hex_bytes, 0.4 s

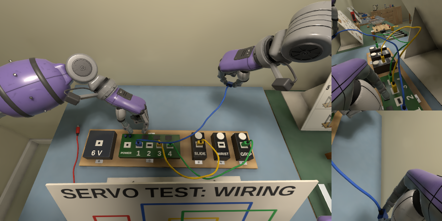R 199 352 313, 27 95 16, -83 14 54, 5, tips 15 33 124, 15 61 126, 7 45 63, -10 43 56. L -90 432 190, 8 91 -40, -100 8 -1, 14, tips 15 -26 124, 15 -67 125, 7 -43 74, -10 -40 66. Base. Head 0 59. Camera 1341, 0 86 52, 100 0 0

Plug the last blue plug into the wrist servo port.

9A36E6673810B2C61FFFF7FD80C802800800800800800800800800800800800800800800800DA1800800800800800800800800800800800800800800800800800
